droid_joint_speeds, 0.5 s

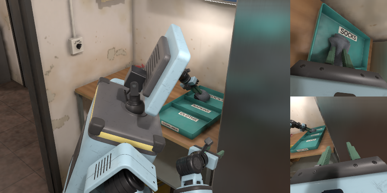R joints 62 25 -55 142 -164 69 38, 406 31 185, 64 72 -27, 74 -67 0, 50. L joints 93 79 -84 42 -53 46 0, 503 790 53, 67 5 -74, 59 -63 50, 22. Torso joints 451. Base. Camera 77 -955 969, 4 88 -47, 100 -5 0

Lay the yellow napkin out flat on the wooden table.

[0.00, 0.00, 0.00, 0.00, 0.00, 0.00, 0.00, 0.55, 0.03, 0.01, -0.01, 0.06, -0.06, -0.01, 0.07, 0.69, 0.000, 0.000, 0.000, 0.000]
